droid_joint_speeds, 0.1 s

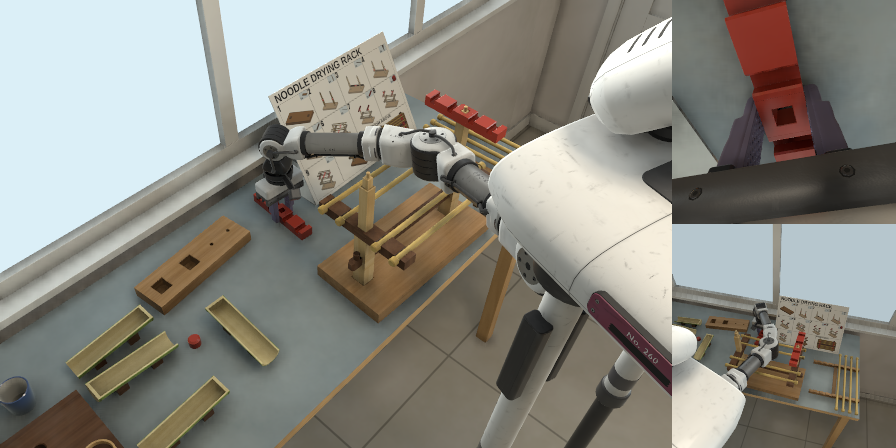R joints 8 82 -97 55 -93 79 -147, 861 224 14, 0 0 -100, -26 97 0, 33. Torso joints 681. Base. Camera -159 610 1100, 61 -32 -72, -47 -88 0

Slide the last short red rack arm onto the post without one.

[0.08, 0.18, 0.08, 0.17, 0.09, 0.17, 0.07, 1.00, 0.000, 0.000, 0.000, 0.00]
